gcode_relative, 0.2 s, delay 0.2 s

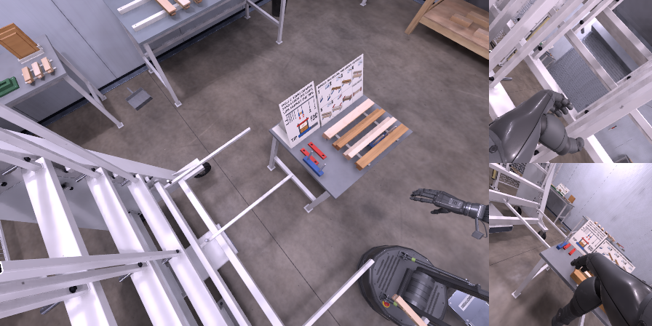R 466 -198 243, 25 0 -97, 97 0 25, 96, tips 15 -12 123, 21 106 124, 4 106 125, -13 107 122, -28 104 102. L 211 959 637, 86 52 -1, 52 -86 1, 57, tips 15 -11 125, 21 -85 126, 4 -82 125, -12 -83 121, -27 -84 111. Base. Camera 991 415 1255, 27 -28 -92, -81 -59 -6

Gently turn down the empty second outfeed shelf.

T2 G91 G1 X0.2 Y0.4 Z0.3 A0.0 B0.0 C0.0 S46.8
T2 M100 (thumb) 0.0 -4.1 -0.6
T2 M100 (index) 0.0 3.0 -0.1
T2 M100 (middle) 0.0 1.3 -0.5
